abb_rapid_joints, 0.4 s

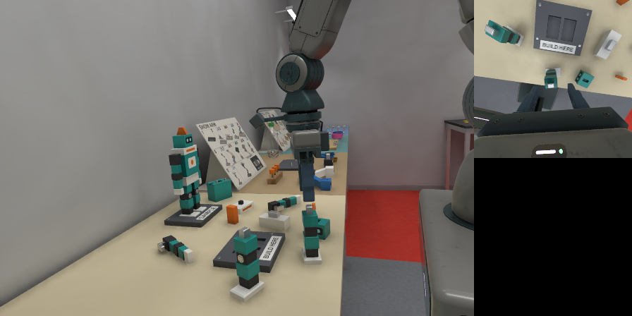R joints -3 11 -11 141 4 28 -34, 363 -41 146, 0 0 -100, 38 -92 0, 58. Torso joints 466. Base. Camera 193 519 321, 49 -85 -17, -87 -48 -9
MoveAbsJ [-3.0,11.3,-11.2,141.2,4.1,27.9,-34.2], vmax, fine, tool0;
g_MoveTo 58.4;
Set_torso [466.1];
Set_base [0.0,0.0,0.0];

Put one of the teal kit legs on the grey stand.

MoveAbsJ [-2.9,11.9,-11.0,141.5,4.5,27.0,-34.4], vmax, fine, tool0;
